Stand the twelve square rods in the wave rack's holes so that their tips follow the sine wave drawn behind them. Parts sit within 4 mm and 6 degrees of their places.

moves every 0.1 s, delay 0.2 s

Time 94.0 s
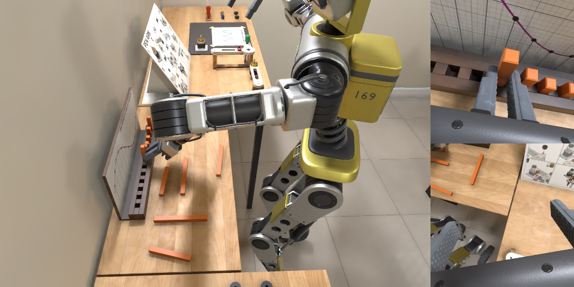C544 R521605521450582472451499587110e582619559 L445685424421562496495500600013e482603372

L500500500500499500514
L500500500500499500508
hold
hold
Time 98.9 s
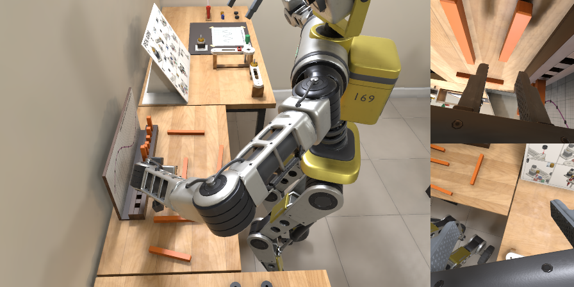C544 R521605521450582472451499587110e581619560 L463684407503571571400500505034e507610326

hold
hold
hold
L499505501
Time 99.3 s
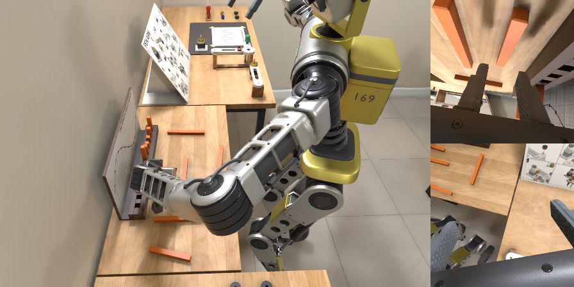C544 R521605521450582472451499587110e581619560 L463686408503571570400500505034e507611326

L499509501
L500511502
L501511501
L501511501
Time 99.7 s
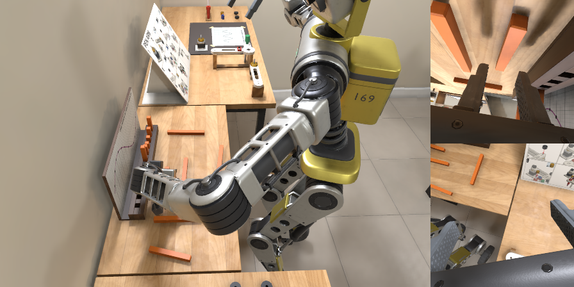C544 R521605521450582472451499587110e581619560 L462689408503571570400500505034e506612328

L500510502e497502505
L500507502
L500505501
L500504500
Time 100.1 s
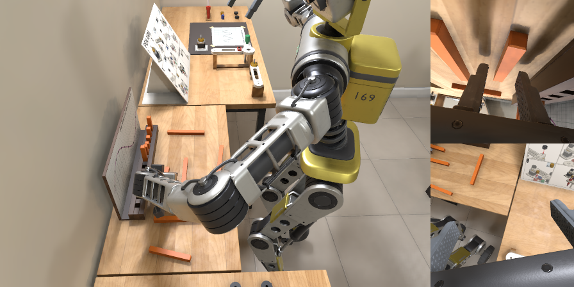C544 R521604521450582472451499587110e582619559 L463693409503571570400500505034e505613329

hold
hold
L500500500
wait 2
L500500500501500500466
hold
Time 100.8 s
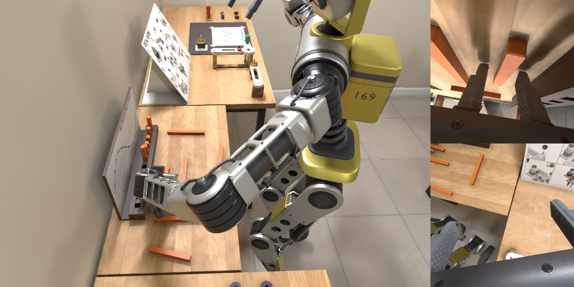C544 R521605521450582472451499587110e582619559 L463694409503571570400500505034e505614330

hold
hold
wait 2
L502491500
L503480499499500500500
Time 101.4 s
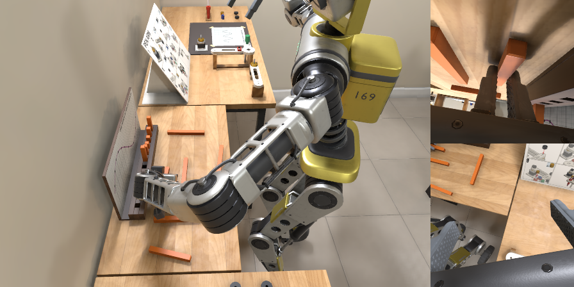C544 R521605521450582472451499587110e582619559 L463694409503570571400499505013e505614330

L505471500498501501500
L506467503497503503500
L506468504494507507500
L506472503491509509500
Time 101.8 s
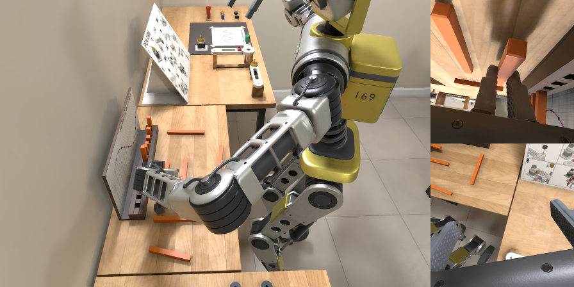C544 R521605521450582472451499587110e582619559 L464685409503572570400498506013e507608326

L505478503489510510500
L505483504489510510500
L504487504490510510500
L503490504490510510500e493488506
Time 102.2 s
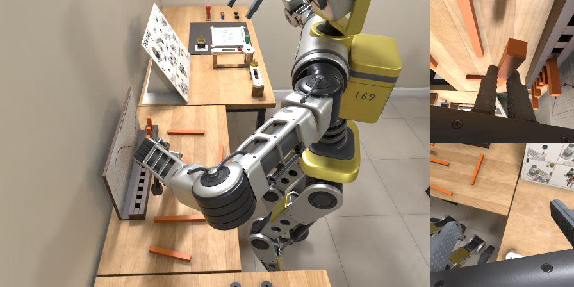C544 R521605521450582472451499587110e582619559 L466673410501581559403486520013e507602325

L501492504489510511500
L500494504489510511500
L500496503490510510500
L499496503490510510500
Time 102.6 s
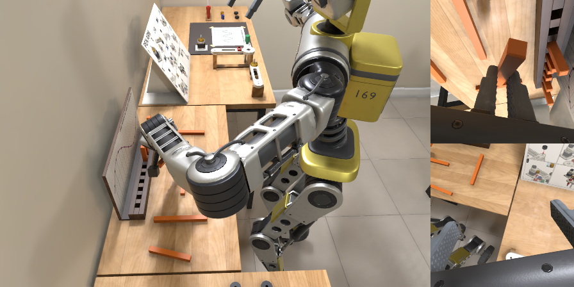C544 R521605521450582472451499587110e582619559 L468669412495589545410476537013e504597328

L498497503490510511500
L498498503489510511500
L497499503489510510500
L496499503490510510500e490492514
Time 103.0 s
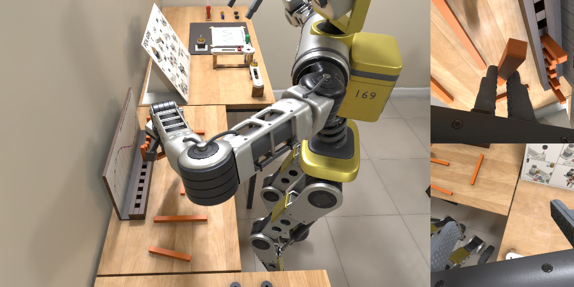C544 R521605521450582472451499587110e582619559 L467668413486594532422470554013e500595332

L496500502490510511500
L495499502489510511500
L494499503489510510500
L493501503490510510500
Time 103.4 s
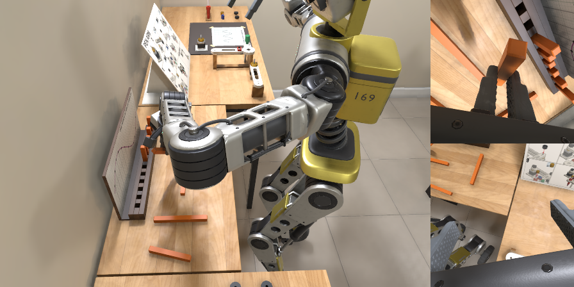C544 R521605521450582472451499587110e581619560 L465667414475595520436469570013e495592338

L493501502490510511500
L493500501490510511500
L493499502490510511500
L492500502489509510500
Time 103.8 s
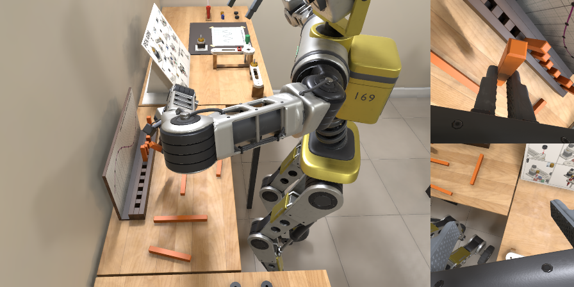C544 R521605521450582472451499587110e581619560 L462668415463592509453472584013e492591344

L491501502489509510500
L490501502490510511500
L491500501490510511500
L491500501490510510500
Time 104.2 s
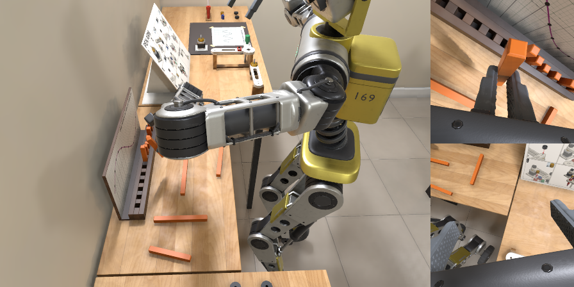C544 R521605521450582472451499587110e581619560 L458668416450586501469481593013e488590351

L490500501489510510500e495496515
L488501501490510511500
L487501501491509509500
L486504500493507507500
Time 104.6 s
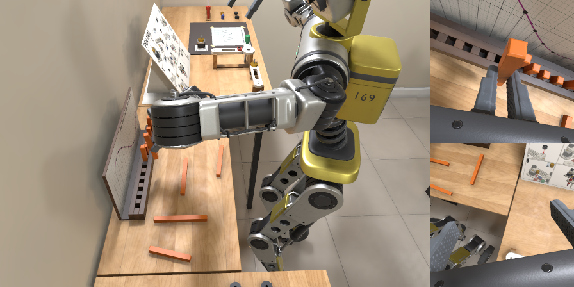C544 R521605521450582472451499587110e581619560 L454668417436577497486493599013e486589356

L485509500496503504500
L486514500
L491515500500500500500
L497512500
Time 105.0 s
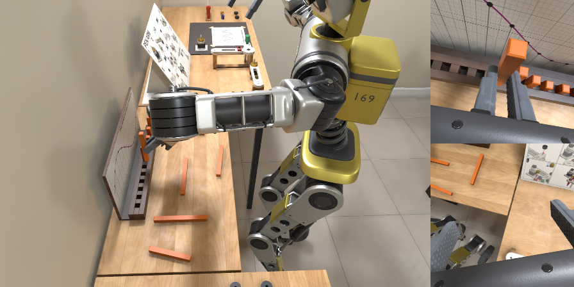C544 R521605521450582472451499587110e581619560 L448671417430571496494500600013e485592360

L500508500
L500504500
hold
hold
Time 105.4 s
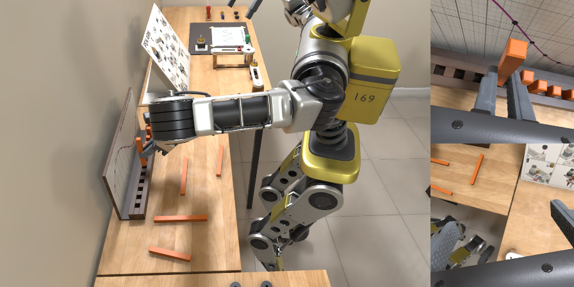C544 R521605521450582472451499587110e581619560 L446675417430571496495500600013e484594360

hold
L500500500
L499501500
L499502500500501500500
L500503500
L500503500
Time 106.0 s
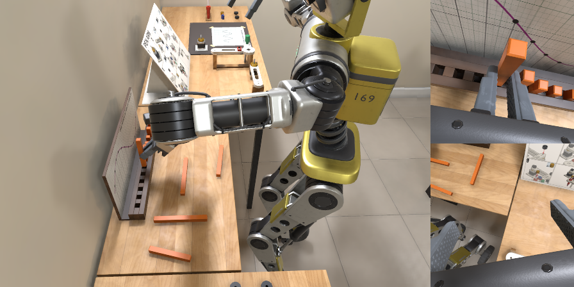C544 R521605521450582472451499587110e581619560 L446676417430571496495500600013e484594360

L499503500
L500504500
L500505499
L500506499
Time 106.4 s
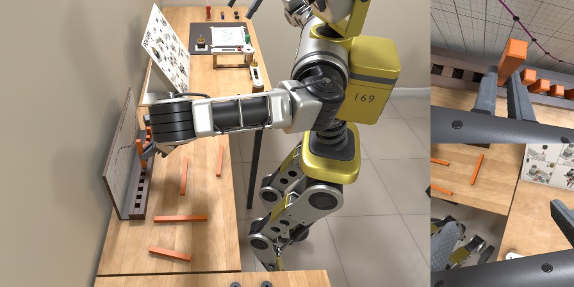C544 R521605521450582472451499587110e581619560 L446677417430571497496500600013e484595361

L500506500
L500507500
L500507500
L500506500
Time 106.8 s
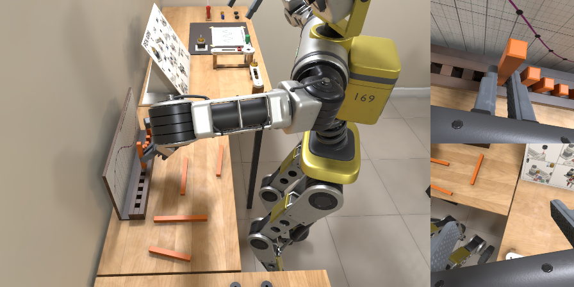C544 R521605521450582472451499587110e581619560 L446680417430571497496500600013e484597361

L500505500
L500504500
hold
hold
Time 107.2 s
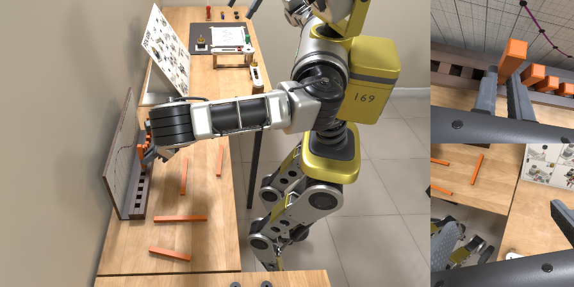C544 R521605521450582472451499587110e581619560 L446682417430571497496500600013e484599362

hold
L500500500500500500514
L500500500500500500508
hold
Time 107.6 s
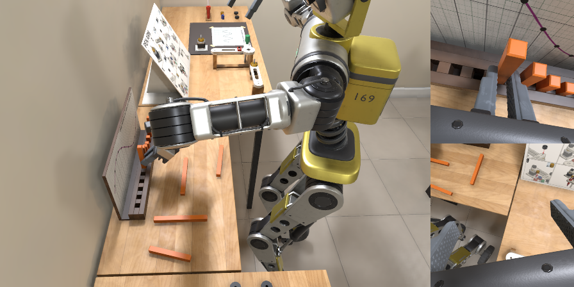C544 R521605521450582472451499587110e581619560 L446682417430571497496500600028e484599362

hold
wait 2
L504496501
L509492501
L513486500
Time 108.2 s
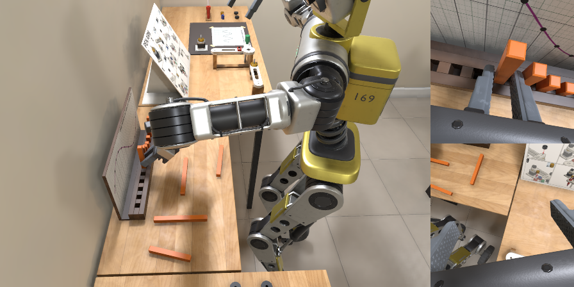C544 R521605521450582472451499587110e581619560 L446682417430571497496500600021e484598362

L516482500501499500513
L515484502506495500500
L514489505510490500500
L513492506512488500500
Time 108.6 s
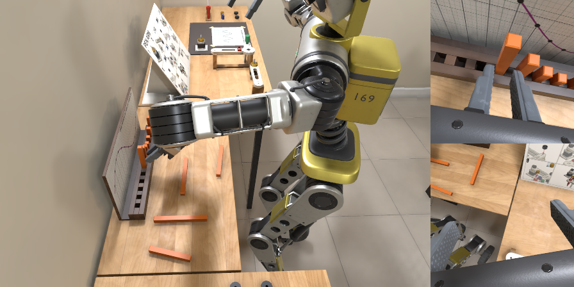C544 R521605521450582472451499587110e581619560 L452676417430571497494498600035e485595359

L512493507513488500500
L510494507513488501500
L508495508513488501500e499505503
L508496509513488500500
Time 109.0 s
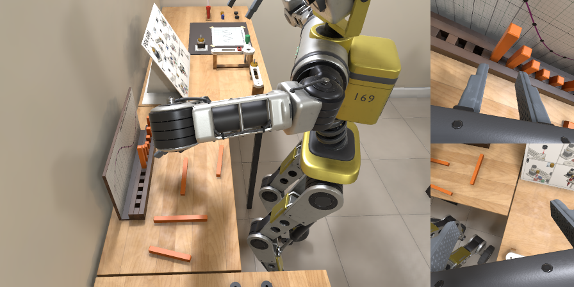C544 R521605521450582472451499587110e581619560 L458672420430571498477480595034e485598359

L507496509513488500500
L507498509513488500500
L506499509513488500500
L506498510513488500500
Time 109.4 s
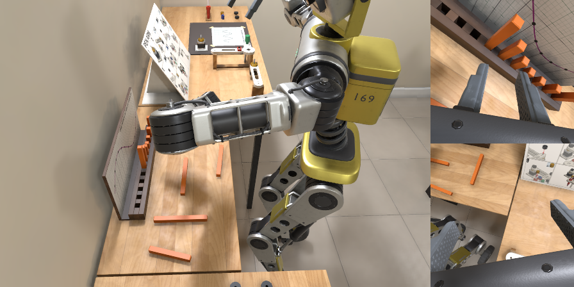C544 R521605521450582472451499587110e581619560 L461671423430571499461462584034e484601361

L506498510513488500500
L506499510513489500500
L506500509513489501500
L505500510513488501500
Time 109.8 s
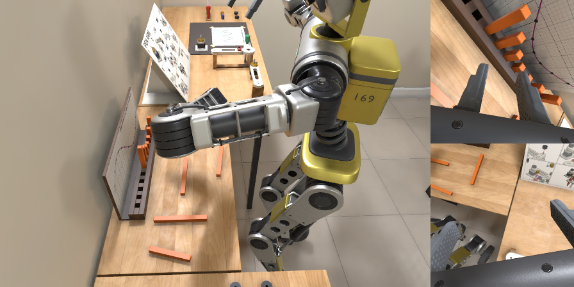C544 R521605521450582472451499587110e581619560 L463670428430571500447447566034e484606363

L504500510513488500500
L504500510513488500500
L504501509513488500500
L503501510513488500500
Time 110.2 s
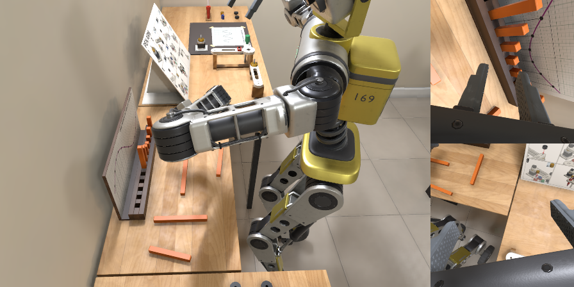C544 R521605521450582472451499587110e581619560 L466670432429570502437436544034e484611366

L503501510513488500500
L504501511513488500500e500504511
L504501511513488501500e499498513
L503501511513489501500e498497514
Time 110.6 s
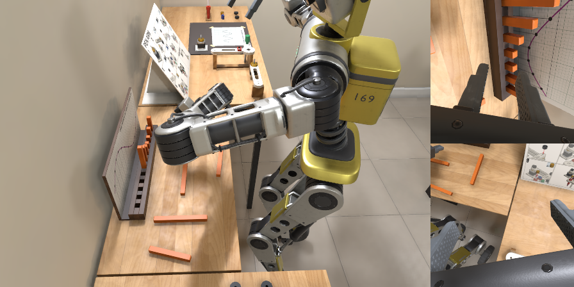C544 R521605521450582472451499587110e581619560 L467670436429570502431429518034e484615369

L503503510513489500500e498498513
L502501510513488500500e498498513
L503500510513488500500e498497514
L503502510513488500500e499498514
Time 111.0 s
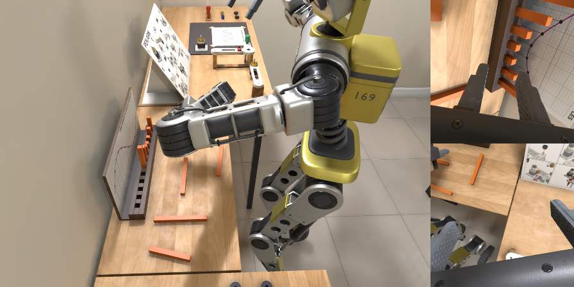C544 R521605521450582472451499587110e582619560 L468671441427569503431428492034e483614375

L502502511513488500500e499498514
L502502510513488500500e500498514
L502502510513488500500e500498514
L502502511513488500500e500497514
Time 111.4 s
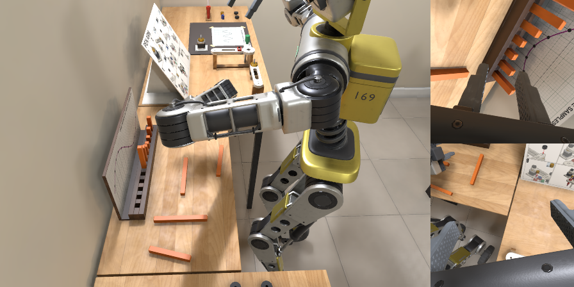C544 R521605521450582472451499587110e582619560 L469672446426568503436432465034e483613381

L502503511513488500500e500498514
L501503510513488500500e501498514
L501503510513489500500e501498513
L501503510513488500500e501498513
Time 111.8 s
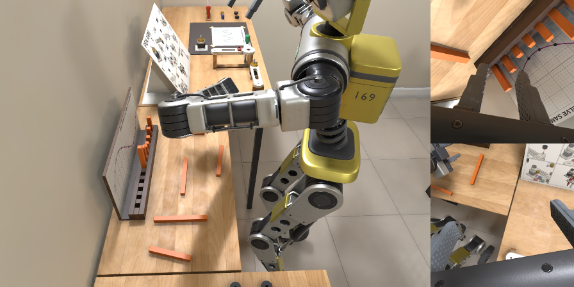C544 R521605521450582472451499587110e582619560 L470673450426567503445441441034e483612387

L501504510513488500500e502499514
L501504510513488500500e502499514
L502505510513488500500e502499514
L501505510513488500500e503499514
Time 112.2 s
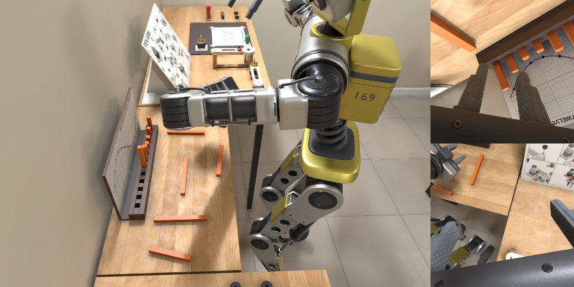C544 R521605521450582472451499587110e582619560 L470674454425566503457454422034e483611393

L500504510513488500500e503500513
L501506509513489500500
L501506509513489500500e503505510
L500506508513488501500e504501512
